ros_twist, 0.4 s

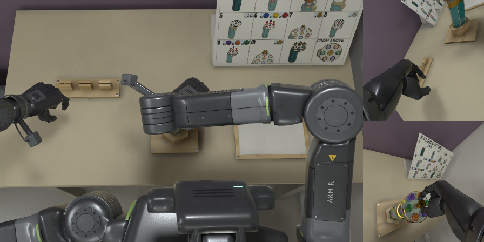R 352 113 230, 0 0 -100, 90 -44 0, 4, tips 3 33 125, 26 59 126, 7 45 70, -10 41 62, -22 41 56. L 278 453 128, 0 1 -100, -90 44 1, 13, tips 15 -27 125, 15 -67 125, 7 -44 74, -10 -40 66, -21 -39 60. Base. Camera 39 51 1091, 30 7 -95, 25 -97 1

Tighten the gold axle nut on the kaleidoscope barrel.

right_twist: {linear: {x: 0.000, y: 0.000, z: 0.000}, angular: {x: 0.00, y: 0.00, z: 0.00}}
right_gripper: {position: 0.000}
right_thumb: {thumb_x: 0.014, thumb_y: -0.002, thumb_z: -0.005}
right_index: {index_x: -0.015, index_y: 0.005, index_z: -0.001}
right_middle: {middle_x: 0.000, middle_y: 0.000, middle_z: 0.000}
right_ring: {ring_x: 0.000, ring_y: 0.000, ring_z: 0.000}
right_little: {little_x: 0.000, little_y: 0.000, little_z: 0.000}
left_twist: {linear: {x: 0.000, y: 0.000, z: 0.000}, angular: {x: 0.00, y: 0.00, z: 0.00}}
left_gripper: {position: 0.013}
left_thumb: {thumb_x: 0.000, thumb_y: 0.000, thumb_z: 0.000}
left_index: {index_x: 0.000, index_y: 0.000, index_z: 0.000}
left_middle: {middle_x: 0.000, middle_y: 0.000, middle_z: 0.000}
left_ring: {ring_x: 0.000, ring_y: 0.000, ring_z: 0.000}
left_little: {little_x: 0.000, little_y: 0.000, little_z: 0.000}
cmd_vel: {linear: {x: 0.000, y: 0.000}, angular: {z: 0.000}}
